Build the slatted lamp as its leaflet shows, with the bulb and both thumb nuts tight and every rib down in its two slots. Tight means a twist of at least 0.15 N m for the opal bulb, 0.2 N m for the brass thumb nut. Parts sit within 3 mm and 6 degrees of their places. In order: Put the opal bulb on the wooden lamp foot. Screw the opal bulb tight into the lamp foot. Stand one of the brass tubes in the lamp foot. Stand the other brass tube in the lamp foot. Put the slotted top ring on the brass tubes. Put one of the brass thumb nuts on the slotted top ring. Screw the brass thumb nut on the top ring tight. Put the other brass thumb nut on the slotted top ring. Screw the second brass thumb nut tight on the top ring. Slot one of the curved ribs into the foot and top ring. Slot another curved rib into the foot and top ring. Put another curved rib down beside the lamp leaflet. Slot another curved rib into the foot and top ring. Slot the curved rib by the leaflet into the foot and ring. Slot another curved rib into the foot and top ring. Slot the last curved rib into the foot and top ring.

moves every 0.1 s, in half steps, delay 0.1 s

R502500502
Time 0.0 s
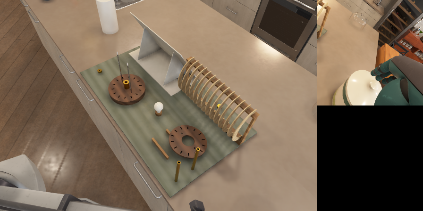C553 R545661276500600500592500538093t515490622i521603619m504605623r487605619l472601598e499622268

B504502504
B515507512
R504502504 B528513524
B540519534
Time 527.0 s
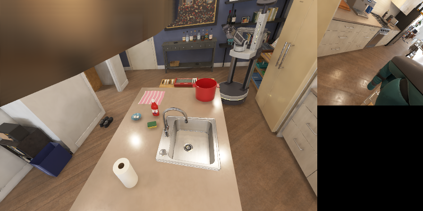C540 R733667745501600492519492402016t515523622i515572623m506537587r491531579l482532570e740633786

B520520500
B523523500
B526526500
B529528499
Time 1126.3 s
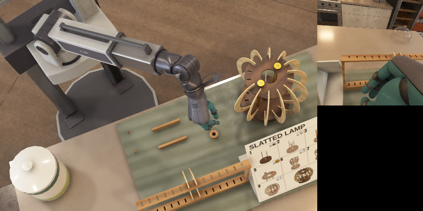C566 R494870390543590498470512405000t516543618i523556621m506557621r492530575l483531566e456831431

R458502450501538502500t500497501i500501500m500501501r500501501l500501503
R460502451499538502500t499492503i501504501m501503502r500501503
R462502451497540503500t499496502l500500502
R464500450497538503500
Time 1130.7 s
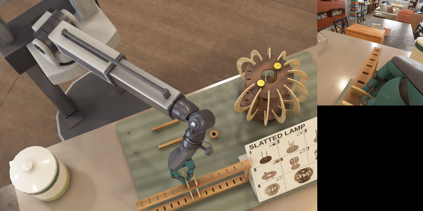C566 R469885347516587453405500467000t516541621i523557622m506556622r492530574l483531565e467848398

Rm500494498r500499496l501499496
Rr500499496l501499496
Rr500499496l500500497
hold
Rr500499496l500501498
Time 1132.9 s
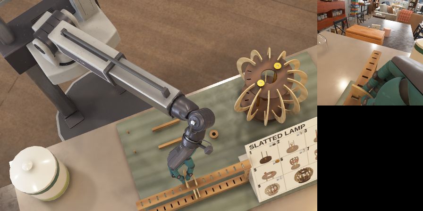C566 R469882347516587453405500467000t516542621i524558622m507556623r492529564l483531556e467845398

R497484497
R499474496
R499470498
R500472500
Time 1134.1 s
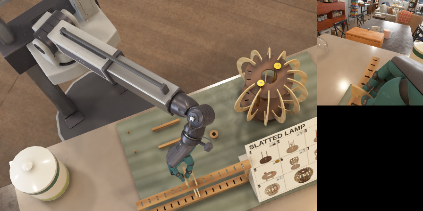C566 R469874347516587453405500467000t516542621i524558622m507556623r492529564l483531556e467838398

R493496512499500502500
R487492527498500507500
R481492541497500509500
R477492555497498509500
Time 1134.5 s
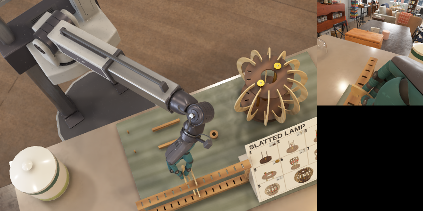C566 R467873351514587452405497468000t516542621i524558622m507556623r492529564l483531556e466839404

R475492562497496511500
R478492565499490511500
R485492567500484508500
R491492567501478504500
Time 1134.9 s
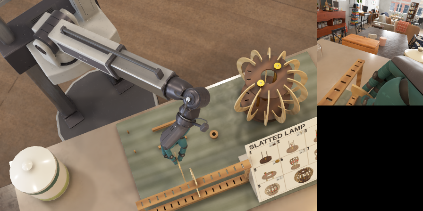C566 R463872367510587451409489461000t516542621i524558622m507556622r492529564l483531556e461839418

R499494567502472501500
R507496565504468499500
R516498562504466499500
R522496558502466499500
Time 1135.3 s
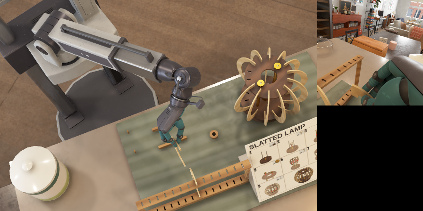C566 R464871380519587455418489444000t516542621i524558622m507556622r492529564l483531556e454838434

R527496557501466498500
R531496555503466497500
R533498553502466499500
R534498552502466499500
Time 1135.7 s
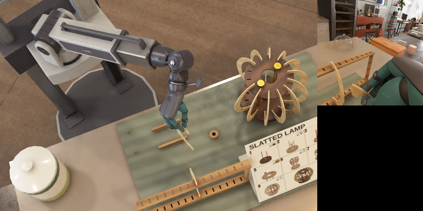C566 R471870392530587462434491426000t516542621i524558622m507556622r492529564l483531556e450838446

R536496552501466498500
R537496554501464498500
R539496553500464500500
R542498550500466500500
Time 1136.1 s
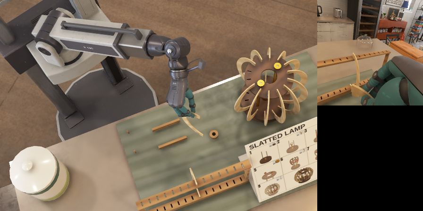C566 R479869405539587471455491411000t516542621i524558622m507556622r492529564l483531556e447838455

R545500547502468499500
R550500548501468498500
R550498548499468498500t499508497i499496499m499494497
R549500546500470500500
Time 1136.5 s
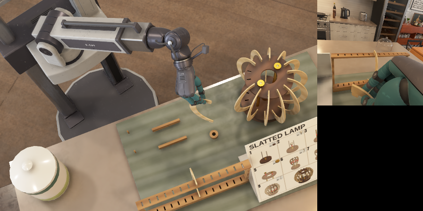C566 R490869416545587481476491403000t516542621i524558622m507556622r492529564l483531556e448838461

R551502545502470499500
R553506545501472498500
R552510543499474498500
R553514538499476498500
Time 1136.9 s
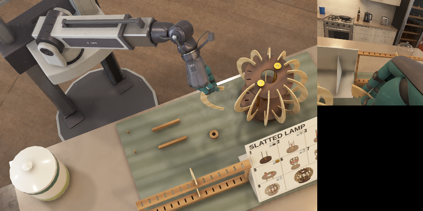C566 R502870427548587491499490400000t515541621i523557622m506555622r492529564l483531556e452839466

R556518535501478498500
R557526531502480499500
R553534524500484500500
R547536517500488500500
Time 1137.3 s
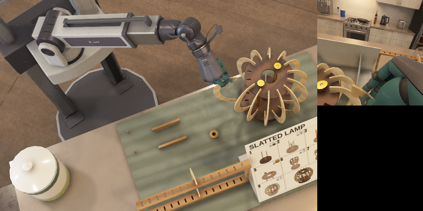C566 R513875434549587497512490401000t515541621i523557622m506555622r492529564l483531556e459843468

R541530511501492502500
R535524506
R528516502
R518510499
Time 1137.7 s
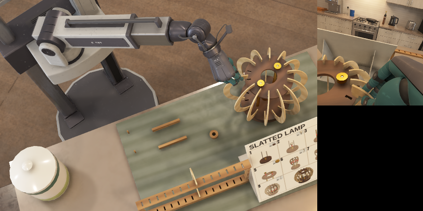C566 R521881437548588499517490402000t515541621i523557622m506555622r492529564l483531556e466847469

R510506499
hold
hold
R499500496
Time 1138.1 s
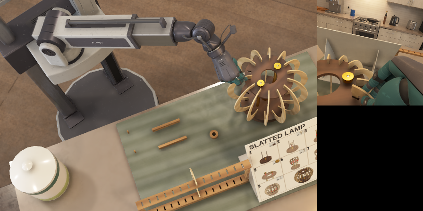C566 R523882437548588500517490402000t515541621i523557622m506555622r492529564l483531556e467847469

hold
hold
hold
R499502496501500498500
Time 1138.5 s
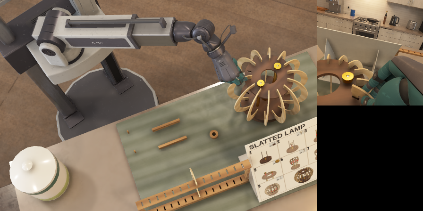C566 R523882437548588500517490402000t515541621i523557622m506555622r492529564l483531556e467848469

R497502497501500496500
R497502497
hold
hold
